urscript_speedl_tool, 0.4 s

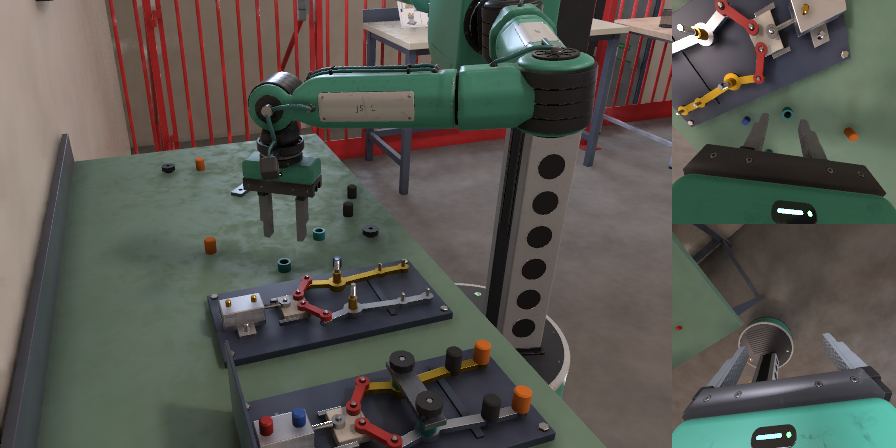R -88 254 1713, 1 100 0, 3 0 100, 110. L -83 453 837, 0 100 0, -97 0 26, 44. Base. Camera 1397, 0 47 88, 100 0 0

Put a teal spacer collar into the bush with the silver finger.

speedl(in_tool([0.000, 0.000, 0.000, 0.00, 0.00, 0.00]), a=5) # right
rq_move(0) # right
speedl(in_tool([-0.028, 0.021, 0.083, 0.00, 0.00, 0.00]), a=5) # left
rq_move(153) # left
set_base([0.000, 0.000, 0.000])
